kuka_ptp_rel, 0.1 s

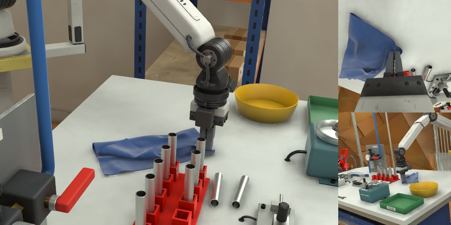R joints -32 57 72 0 51 84, 591 300 925, 0 0 -100, 79 61 0, 2. Camera 1230 -190 1374, -77 48 -43, 51 86 4

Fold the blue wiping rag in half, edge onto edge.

GRIP(31.9)
